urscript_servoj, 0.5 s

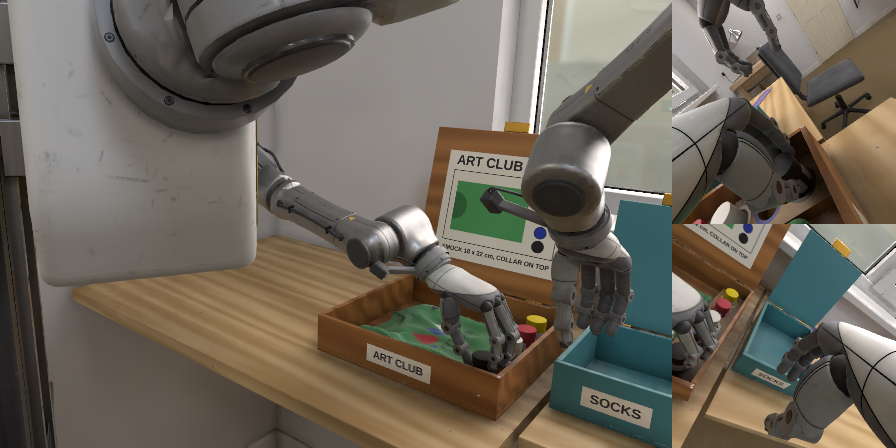R joints 103 41 -116 117 -138 48 -74, 542 -71 177, 0 0 -100, 95 30 0, 49, tips 13 18 134, 25 84 135, 7 83 135, -11 84 131. L joints 31 51 -67 117 37 -26 13, 520 78 66, 13 -26 -96, -42 86 -29, 28, tips 15 -29 134, 25 -72 135, 6 -75 135, -11 -68 132. Torso joints 796. Base. Camera -4 -558 471, 39 89 -25, 92 -40 2
servoj([1.8059, 0.7235, -2.0305, 2.0373, -2.4058, 0.8413, -1.2936]) # right
rq_move(135) # right
set_thumb([0.013, 0.018, 0.134]) # right
set_index([0.025, 0.084, 0.135]) # right
set_middle([0.007, 0.083, 0.135]) # right
set_ring([-0.011, 0.084, 0.131]) # right
servoj([0.5465, 0.8971, -1.1710, 2.0400, 0.6514, -0.4613, 0.2211]) # left
rq_move(185) # left
set_thumb([0.015, -0.029, 0.134]) # left
set_index([0.025, -0.072, 0.135]) # left
set_middle([0.006, -0.075, 0.135]) # left
set_ring([-0.011, -0.068, 0.132]) # left
set_torso([0.796])
set_base([0.000, 0.000, 0.0000])

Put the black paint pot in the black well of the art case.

servoj([1.8056, 0.7237, -2.0313, 2.0351, -2.4052, 0.8388, -1.2950]) # right
rq_move(134) # right
servoj([0.5378, 0.8865, -1.1780, 2.0148, 0.6484, -0.4442, 0.2079]) # left
rq_move(223) # left
set_thumb([0.016, -0.041, 0.131]) # left
set_index([0.024, -0.066, 0.134]) # left
set_middle([0.006, -0.070, 0.134]) # left
set_ring([-0.011, -0.069, 0.132]) # left
set_base([0.000, 0.000, 0.0004])
